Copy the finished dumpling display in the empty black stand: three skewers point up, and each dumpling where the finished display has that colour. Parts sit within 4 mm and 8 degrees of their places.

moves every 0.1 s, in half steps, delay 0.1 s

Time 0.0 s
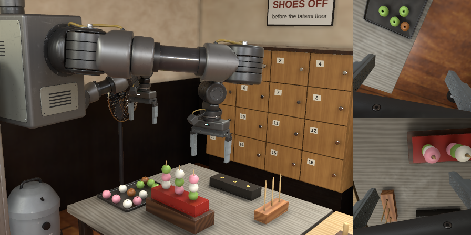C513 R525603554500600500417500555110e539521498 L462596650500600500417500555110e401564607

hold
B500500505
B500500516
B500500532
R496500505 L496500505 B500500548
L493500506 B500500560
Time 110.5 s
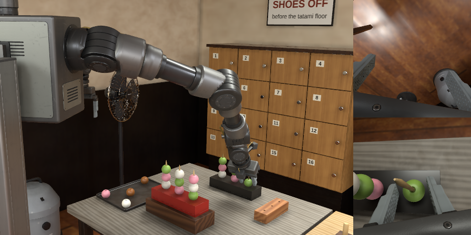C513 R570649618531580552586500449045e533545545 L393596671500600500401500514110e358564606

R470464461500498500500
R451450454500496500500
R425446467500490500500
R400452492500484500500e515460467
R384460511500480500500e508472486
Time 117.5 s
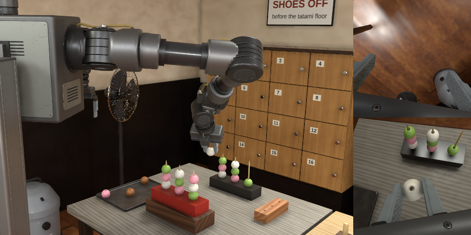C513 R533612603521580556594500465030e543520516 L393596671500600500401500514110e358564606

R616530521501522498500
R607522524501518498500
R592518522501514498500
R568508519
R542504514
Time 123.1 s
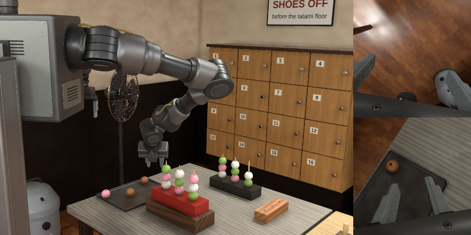C513 R473633620501580560600500498040e527540562 L393596671500600500401500514110e358564606

R384524468500480500500e448554542
R385530458500480500500e446560535
R390530458500482500500e441562531
R394530459500484500500e440570518
R401528467502488501500e441572508
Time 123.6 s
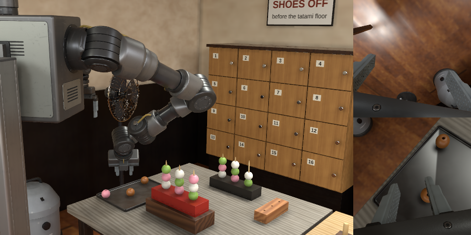C513 R441641611490580559599500516040e511557574 L393596671500600500401500514110e358564606

R429524479
R457518490
R484508498
hold
R500500500
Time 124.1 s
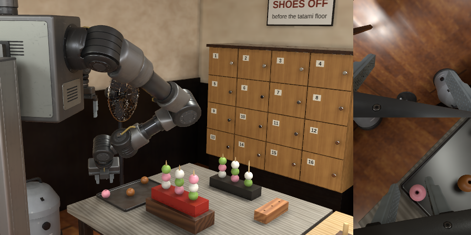C513 R428645607488580559598500520040e503565575 L393596671500600500401500514110e358564606

hold
hold
R500508500
R504520501
R506536500
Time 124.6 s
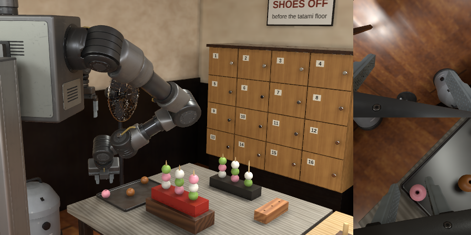C513 R428646607488580559598500520040e503565575 L393596671500600500401500514110e358564606

R506544500
R503542499500498500500
R500536500
R500526500
R501516498
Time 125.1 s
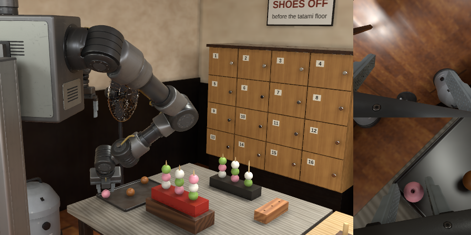C513 R429656607488580559598500521040e500570574 L393596671500600500401500514110e358564606

R502506501
hold
hold
R498500499500500500484
hold
hold
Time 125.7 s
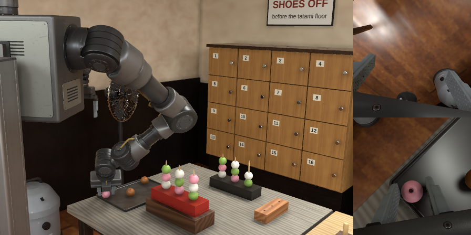C513 R429657607488580559598500521040e499570573 L393596671500600500401500514110e358564606

hold
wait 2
R500496500
R502484501500500500490
R504468501
R508442501500502500500
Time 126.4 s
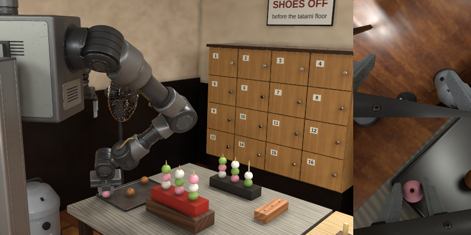C513 R429656607488580559598500521031e500570574 L393596671500600500401500514110e358564606

R520420503500504500500
R549412512500508500500
R579420517500514500500
R602430520500516500500
R609438518500518500500
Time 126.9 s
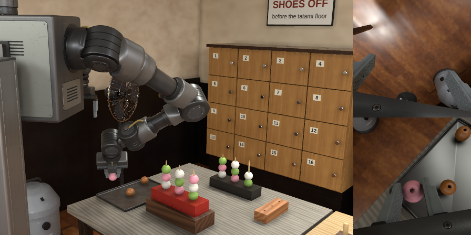C513 R439638609491580560599500515031e512558571 L393596671500600500401500514110e358564606

R611444517500518500500e566420461
R611450512498520499500
R616458510498520499500
R619466507498520499500
R625476503500520500500
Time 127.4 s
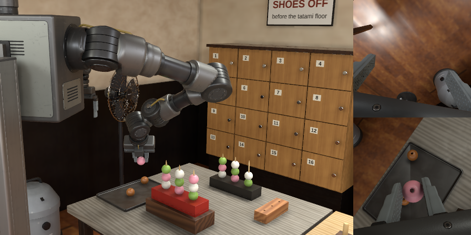C513 R470624613501580560600500498031e532537556 L393596671500600500401500514110e358564606

R626482501500522500500
R627490497500522500500e532462429
R624494494500522500500e525466435
R621498493501520498500e522472438
R621500491501520498500e516480442
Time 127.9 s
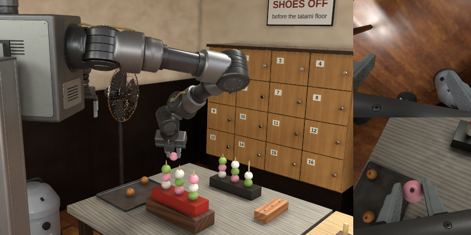C513 R498620613511580559598500481031e539529541 L394596671500600500401500514110e358564606

R626498490501522498500e514480447
R626498490500522500500e509484454
R626500490500522500500e509484460
R625500488500520500500e505486470
R625498488500520500500
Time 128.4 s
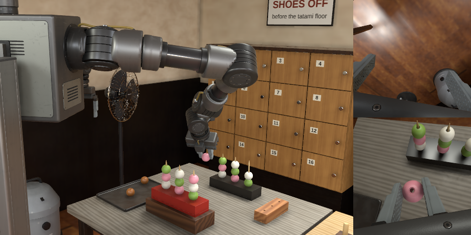C513 R530620611522580556593500463031e542524528 L394596671500600500401500514110e358564606

R626496488500520500500
R619496496501518498500
R607496505501514498500
R577496512
R547498512
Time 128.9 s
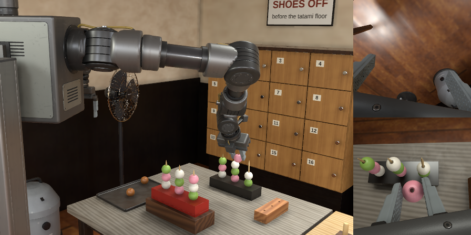C513 R560620609530580552586500450031e542523525 L393596671500600500401500514110e358564606

R519500507
hold
hold
R498498499
hold
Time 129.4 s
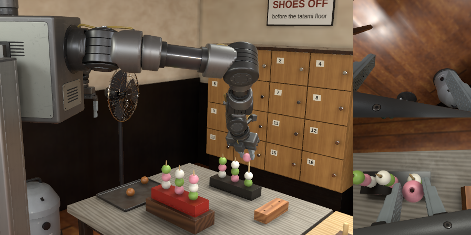C513 R566620611531580552586500449031e542524527 L393596671500600500401500514110e358564606

R502500505
R504502512
R510502523
R516504536
R516508536
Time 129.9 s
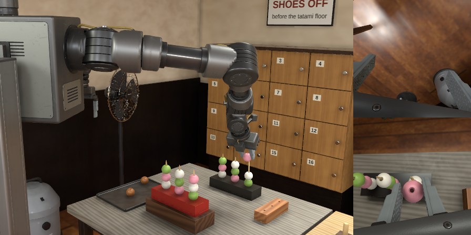C513 R567620613531580552586500449031e542524529 L393596671500600500401500514110e358564606

R510514525
R505516508
R502516501
R499512497
hold
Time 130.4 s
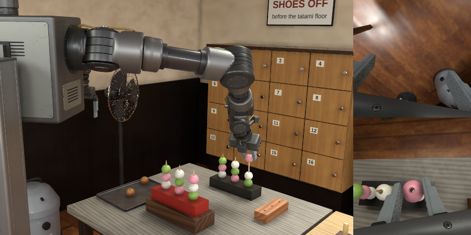C513 R570624619531580552586500449031e540527535 L393596671500600500401500514110e358564606

hold
hold
R500512500
R500524500
R500536500
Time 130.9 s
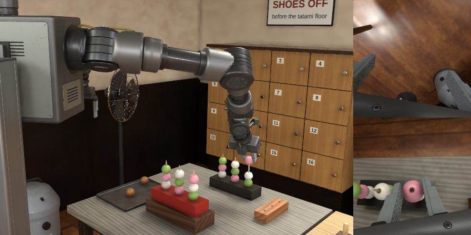C513 R570626619531580552586500449031e540528536 L393596671500600500401500514110e358564606

R502540501
R501534503
R502522501500500500515
hold
hold
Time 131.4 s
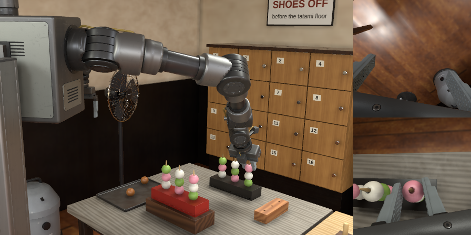C513 R570634619531580552586500449035e538533540 L393596671500600500401500514110e358564606

hold
R500500500
hold
hold
hold
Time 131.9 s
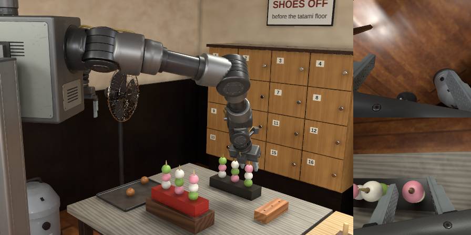C513 R570634619531580552586500449046e538533540 L393596671500600500401500514110e358564606

R495492492
R487484482500500500514
R474468467e514468463
R460454455
R441440447
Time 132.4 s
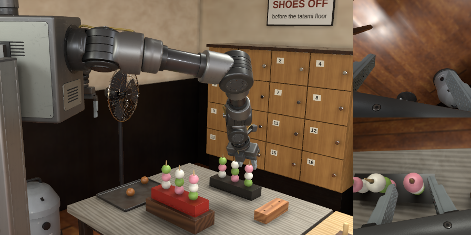C513 R567630614531580552586500449055e540530536 L394596671500600500401500514110e358564606

R425434450
R420436463
R423444477
R444460489
R464476495
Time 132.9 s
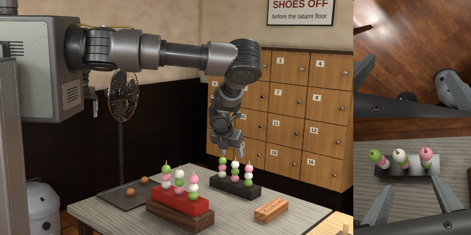C513 R549615605531580552586500449060e543521520 L393596671500600500401500514110e358564606

R484490498
hold
hold
hold
hold
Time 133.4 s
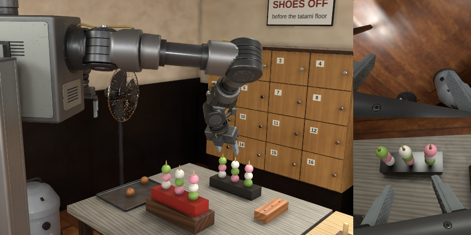C513 R546613604531580552586500449060e543520518 L393596671500600500401500514110e358564606

hold
hold
hold
hold
hold
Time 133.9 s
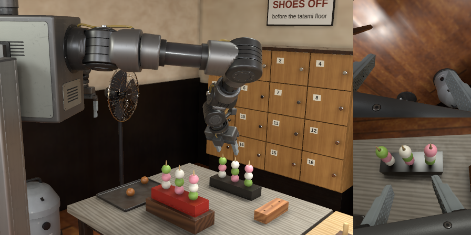C513 R546613604531580552586500449060e543520518 L393596671500600500401500514110e358564606

done
